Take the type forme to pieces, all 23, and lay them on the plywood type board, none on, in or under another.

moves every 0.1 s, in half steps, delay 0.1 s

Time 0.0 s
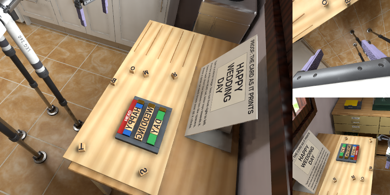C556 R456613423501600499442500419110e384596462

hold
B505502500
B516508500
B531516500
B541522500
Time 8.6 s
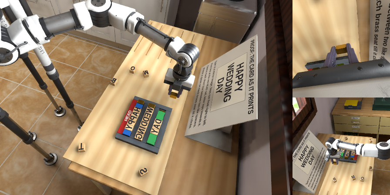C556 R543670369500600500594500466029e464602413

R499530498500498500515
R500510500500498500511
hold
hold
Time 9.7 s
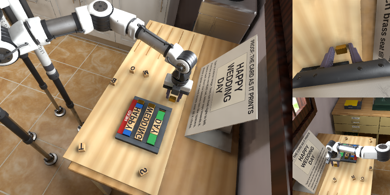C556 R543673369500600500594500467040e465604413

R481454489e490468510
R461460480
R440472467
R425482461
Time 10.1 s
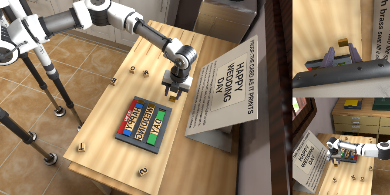C556 R539666367500600500594500467040e463598415

R417494454e477476529
R419500457
R435506465
R457514476
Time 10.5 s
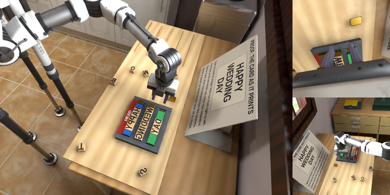C556 R522664358500600500594500467040e458593422

R480522488
R492528496
R498526501
R500520500
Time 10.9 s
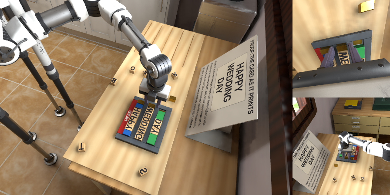C556 R518668356500600500594500467040e458596422

hold
hold
R500500500
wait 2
R500500500500500500482
hold
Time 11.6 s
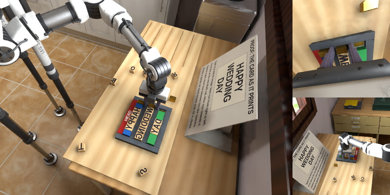C556 R518670356500600500594500467040e458597422

hold
hold
hold
hold
R498494501
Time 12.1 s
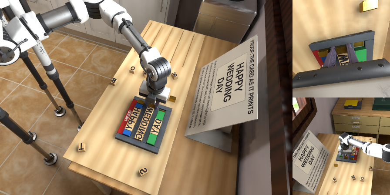C556 R518670356500600500594500467029e458597422

R498482501500500500490
R497468503e494478502
R491460505
R492464522
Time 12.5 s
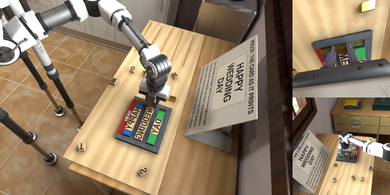C556 R517665356500600500594500467029e457593423

R500476551
R508488576500500500500
R512496585e467498539
R511506581e471500534
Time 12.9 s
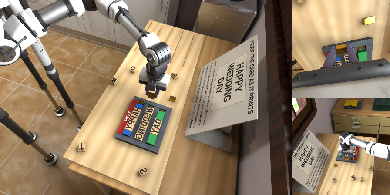C556 R518662367500600500594500467029e453592428

R511516571e476506527
R506520549
R504510525
hold
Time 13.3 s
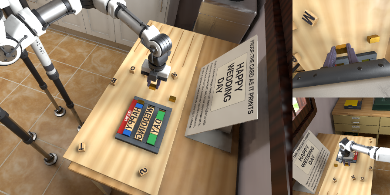C556 R520665379500600500594500467029e448594434

hold
hold
R500526500500502500500
R499550498
R499552498
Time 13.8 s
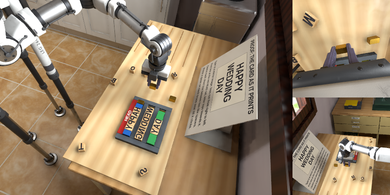C556 R520666379500600500594500466029e448594434

R502530499500500500514
R500512500500500500511
hold
hold
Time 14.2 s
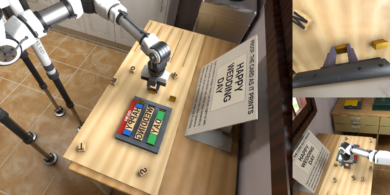C556 R520673379500600500594500466029e449599434

hold
hold
hold
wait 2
R500482500
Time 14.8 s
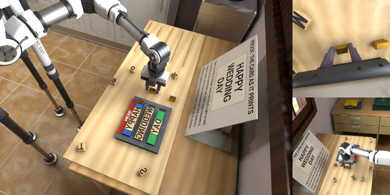C556 R520674379500600500594500466040e449599434

R499464496e497474497
R489454483
R477456465
R464470449
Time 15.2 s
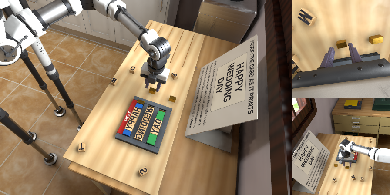C556 R517666376500600500594500466040e449594434

R459484440
R457496437e508486488
R459500440e510488487
R468506454e510492487
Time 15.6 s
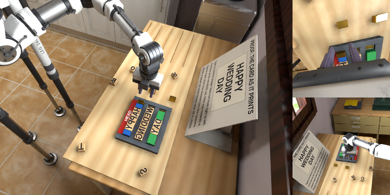C556 R510664365500600500594500466040e450592432

R478512469
R490522485
R496528495
R500526500
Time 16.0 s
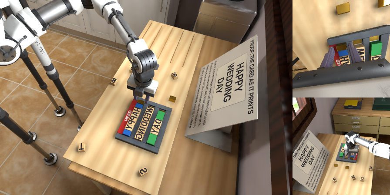C556 R506667360500600500594500466040e451591430

R500518500
R500510500
hold
R500500500
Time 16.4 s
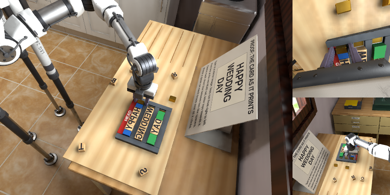C556 R506670360500600500594500466040e452594430

hold
hold
R500500500500500500482
hold
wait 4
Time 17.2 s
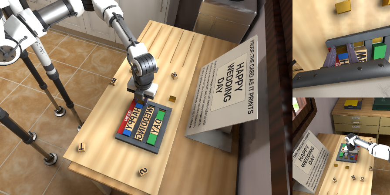C556 R506670360500600500594500466029e452594430

R500494500
R500482500
R497468503500500500490
R489460506
R492466522
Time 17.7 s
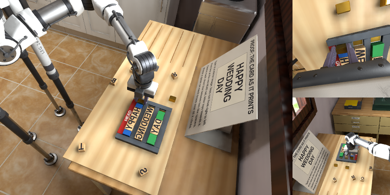C556 R506667360500600500594500466029e451593430

R499476547e470484527
R507488569e464492535
R510494579e461496537
R509504575e465504533
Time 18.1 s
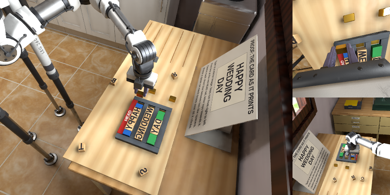C556 R506662368500600500594500466029e446590435

R506516565e472506525
R505520545e481510518
hold
R502502506
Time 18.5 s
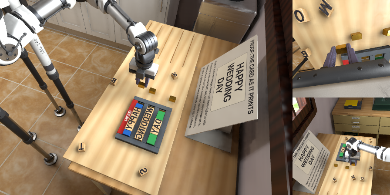C556 R507664381500600500594500466029e440591441

hold
hold
R499526498
R499550498
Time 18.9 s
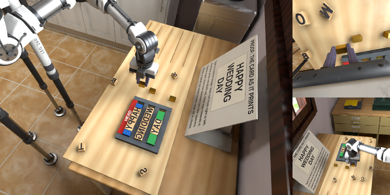C556 R507665382500600500594500466029e440591441

R499550498
R502528499499500498514
R500510500499500498511
R500504500
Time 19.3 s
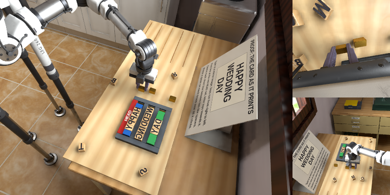C556 R507673382500600500594500466029e441596441

hold
hold
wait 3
R500482500
R500464497e497476497
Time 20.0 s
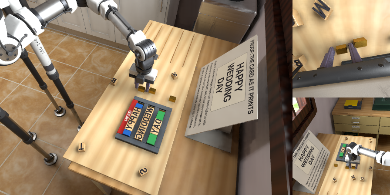C556 R507673382500600500594500466040e441597441

R498454481
R494460458
R493472434
R493486418
